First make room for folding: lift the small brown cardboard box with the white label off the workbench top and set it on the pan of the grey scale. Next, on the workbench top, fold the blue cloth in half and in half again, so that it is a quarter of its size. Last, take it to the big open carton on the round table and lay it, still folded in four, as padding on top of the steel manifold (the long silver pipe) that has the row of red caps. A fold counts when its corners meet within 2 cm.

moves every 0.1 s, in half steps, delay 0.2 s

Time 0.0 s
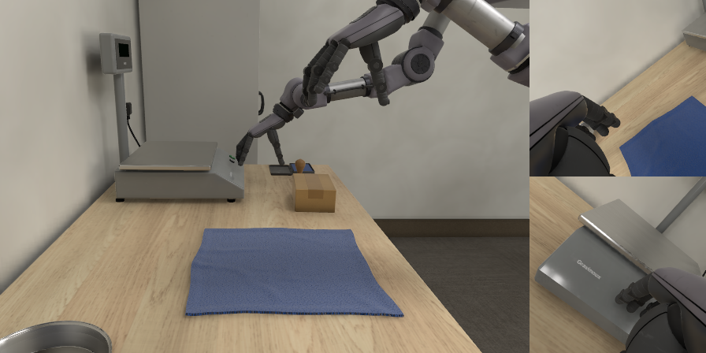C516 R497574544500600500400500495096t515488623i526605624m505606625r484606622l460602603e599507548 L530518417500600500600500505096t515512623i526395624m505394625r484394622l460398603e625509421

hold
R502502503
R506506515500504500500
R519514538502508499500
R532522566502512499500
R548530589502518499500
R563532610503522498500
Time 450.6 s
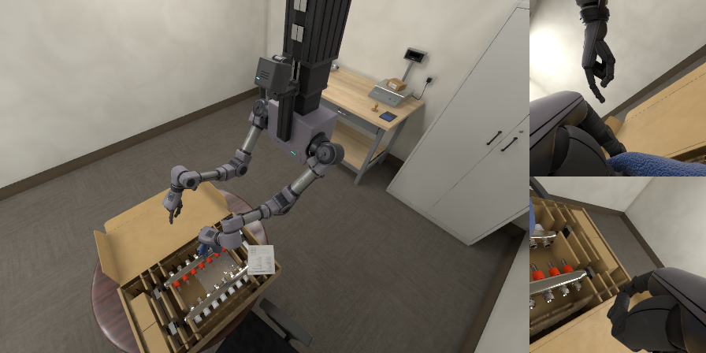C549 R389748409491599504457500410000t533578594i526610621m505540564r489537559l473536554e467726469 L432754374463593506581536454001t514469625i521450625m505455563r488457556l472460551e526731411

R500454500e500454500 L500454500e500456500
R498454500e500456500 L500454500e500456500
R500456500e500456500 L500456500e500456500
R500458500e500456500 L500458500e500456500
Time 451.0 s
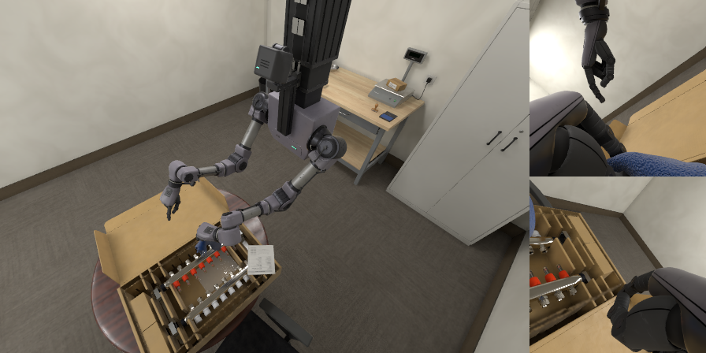C549 R389739409491599504457500410000t533578594i526610621m505540564r489537559l473536554e467717469 L432745374463593506581536454001t514469625i521450625m505455563r488457556l472460551e526722411

R500460500e500458500 L500458500e500456500
R500462500e500458502 L500462500e500458500
R500470500e502460502 L500470500e502460500
R500482500e502474502 L500482500e502472500
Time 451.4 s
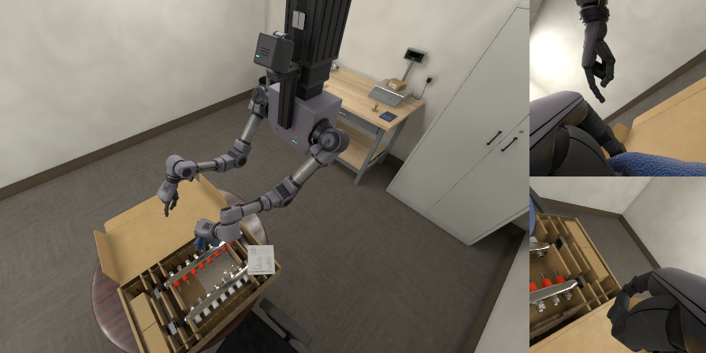C549 R389730409491599504457500410000t533578594i526610621m505540564r489537559l473536554e467708469 L432736374463593506581536454001t514469625i521450625m505455563r488457556l472460551e526713411

hold
hold
hold
hold
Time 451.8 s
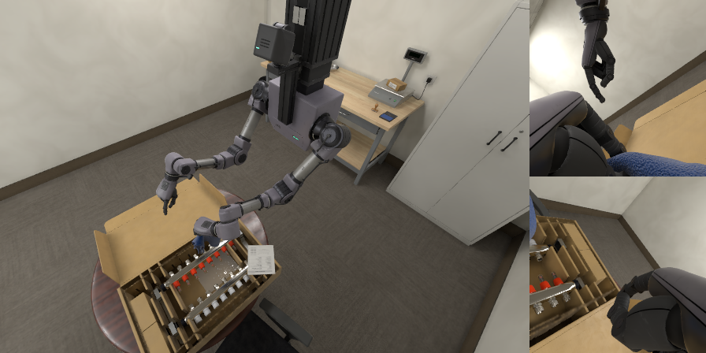C549 R389727409491599504457500410000t533578594i526610621m505540564r489537559l473536554e467702470 L432733374463593506581536454001t514469625i521450625m505455563r488457556l472460551e526708411

hold
hold
hold
hold
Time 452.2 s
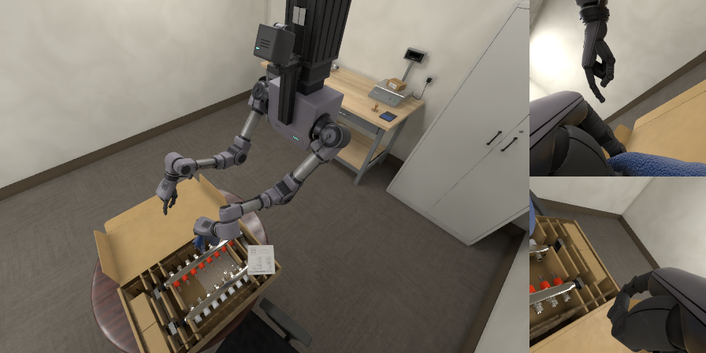C549 R389727409491599504457500410000t533578594i526610621m505540564r489537559l473536554e467703470 L432733374463593506581536454001t514469625i521450625m505455563r488457556l472460551e526708411

hold
hold
hold
hold
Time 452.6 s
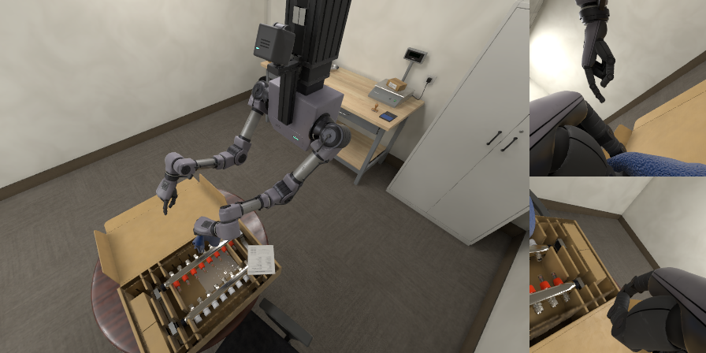C549 R389727409491599504457500410000t533578594i526610621m505540564r489537559l473536554e467703470 L432733374463593506581536454001t514469625i521450625m505455563r488457556l472460551e526708411

hold
hold
hold
hold
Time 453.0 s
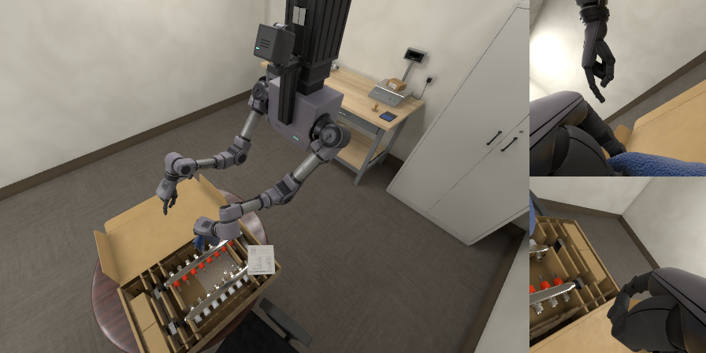C549 R389727409491599504457500410000t533578594i526610621m505540564r489537559l473536554e467703470 L432733374463593506581536454001t514469625i521450625m505455563r488457556l472460551e526708411

hold
hold
hold
hold
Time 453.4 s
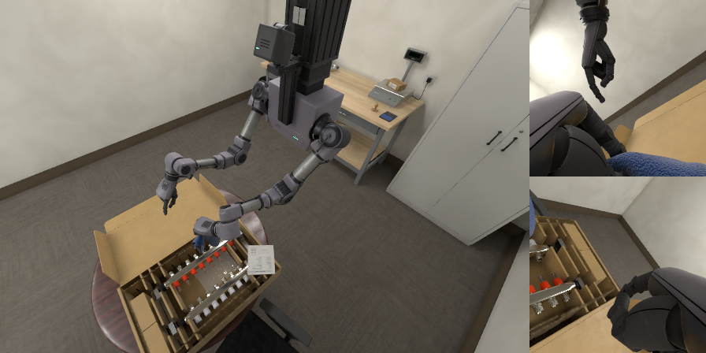C549 R389727409491599504457500410000t533578594i526610621m505540564r489537559l473536554e467703470 L432733374463593506581536454001t514469625i521450625m505455563r488457556l472460551e526708411

R522496524490508494500 L518492486500496498500
R543492550482516488500 L536484472500492498500
R557494567476520484500 L550482463500490498500
R555492565476520484500 L546482465500490498500
R555490565476520484500 L544480463500490498500
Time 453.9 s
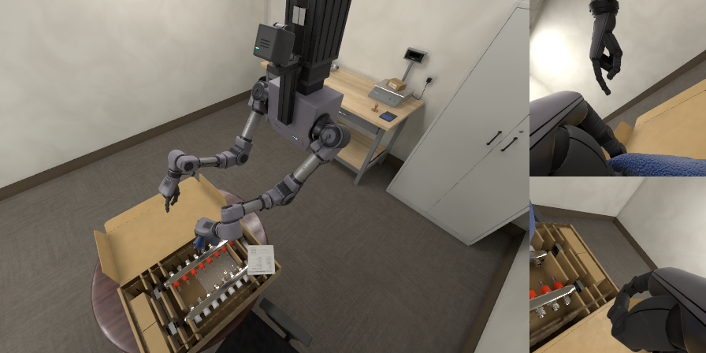C549 R394726414495600498452496412000t533578594i526610621m505540564r489537559l473536554e471707474 L435732371463593505583535456001t513469625i521450625m505455563r488457556l472460551e529709410

R557490563478518484500 L546482463500490498500
R555492563478518484500 L546482463500490498500
R553492563476520484500 L546482463500490496500
R555492565476520484500 L546482465500490496500
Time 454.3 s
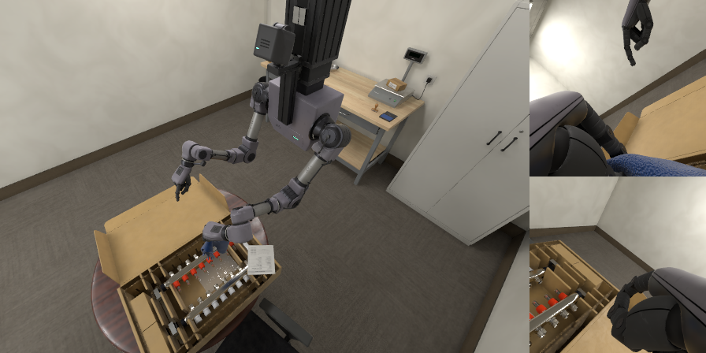C549 R406724426503598482440487421000t533578594i526610621m505540564r489537559l473536554e480717489 L444728364464593502586534463001t513469625i521450625m505455563r488457556l472460551e535712406

R557492565476520482500 L546480465500490498500
R555492563478518484500 L544480465500490498500
R555492563476518484500 L544482463500490498500
R555492561476518484500 L546482463500490498500
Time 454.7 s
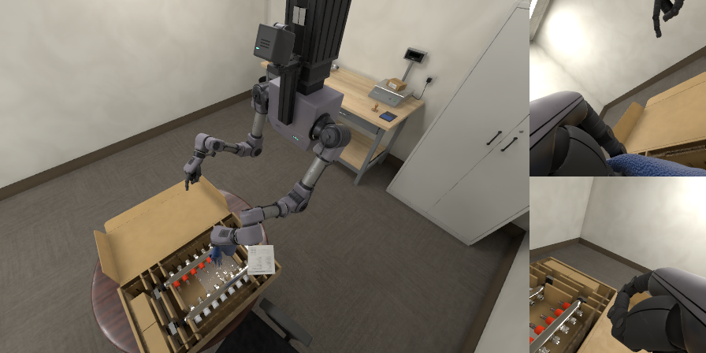C549 R417722438509593465428482433000t533578594i526610621m505540564r489537559l473536554e489723509 L454724356466594500589532469001t513469625i521451625m505455563r488457556l472460551e543714401

R553494557478518484500 L542482468500492498500
R534496538486512490500 L528488478500494498500
R514498514
hold
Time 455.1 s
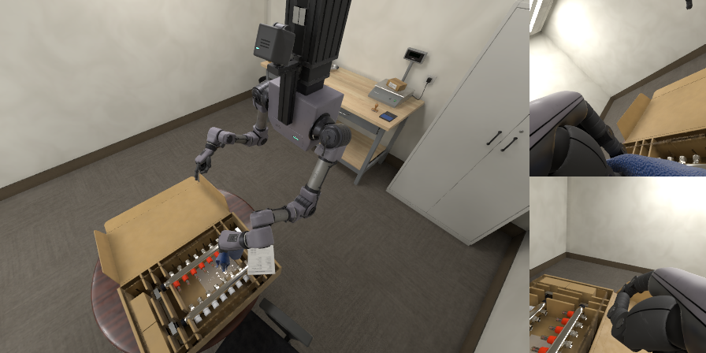C549 R428720451513585449418480446000t533578594i526610621m505540564r489537559l473536554e498722535 L463720349467594498592531475001t512469625i521451625m505455563r488457556l472460551e551715394

hold
hold
B500498497
B500495492
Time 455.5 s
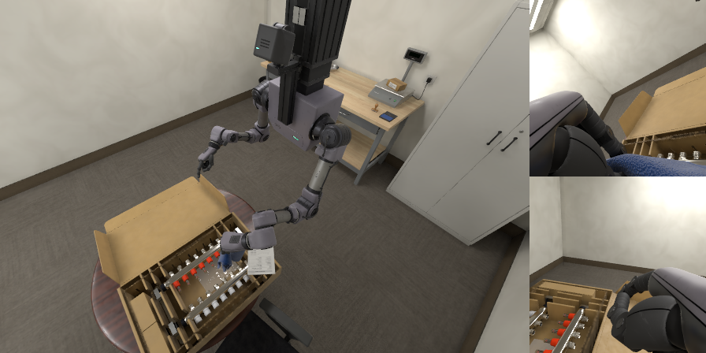C549 R430720452513583446417480449000t533578594i526610621m505540564r489537559l473536554e500721539 L464720348468595498592531476001t512469625i521451625m505455563r488457556l472460551e553714393

R498500502 B500492485
B501489479
B501486473
B501483467
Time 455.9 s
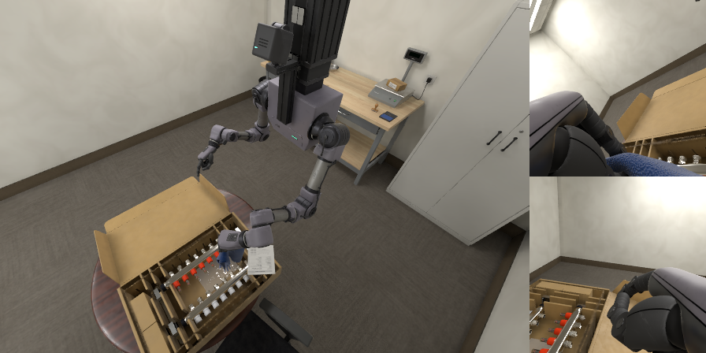C549 R429720456512583446416480450000t533578594i526610621m505540564r489537559l473536554e500721541 L461720351468595498592531475001t512469625i521451625m505455563r488457556l472460551e550714395

B501479461
B501477457
B500474451
B500471445
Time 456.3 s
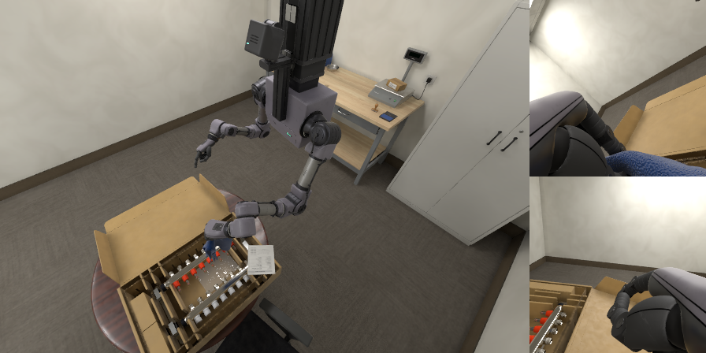C549 R423720472507583445411480458000t533578594i526610621m505540564r489537559l473536554e501721551 L445720364468595501589531466001t513469625i521451625m505455563r488457556l472460551e538714400

B500468440
B501466436
B501463431
B500461428
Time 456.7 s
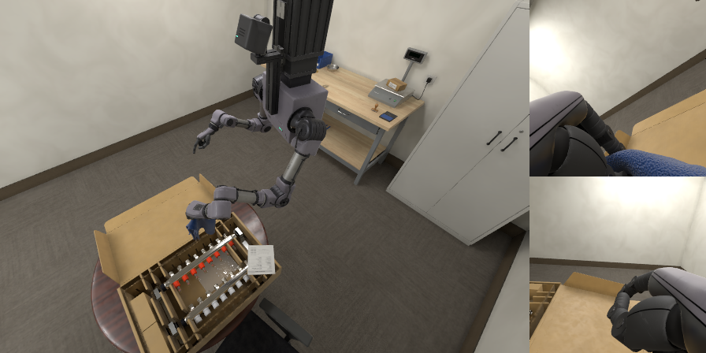C549 R416720499499583445406480472000t533578594i526610621m505540564r489537559l473536554e506721566 L422720390468595506583531453001t513469625i521451625m505455563r488457556l472460551e519714411

B500460425
B500458420
B500457419
B499455416
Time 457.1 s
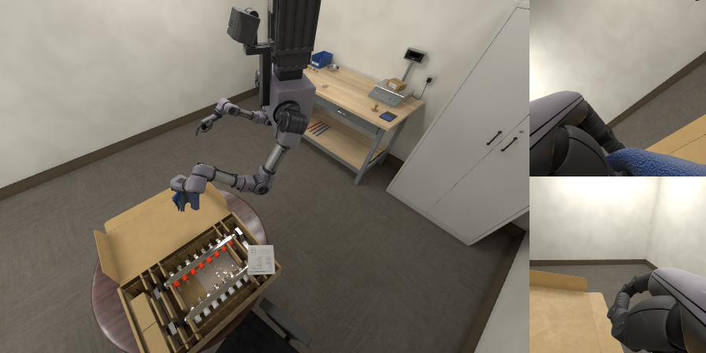C549 R414720538488583446402480492000t533578594i526610621m505540564r489537559l473536554e515721585 L397720430470595512572531437001t513469625i521451625m505455563r488457556l472460551e496714431

B499454414
B499453412
B500453411
B499452409
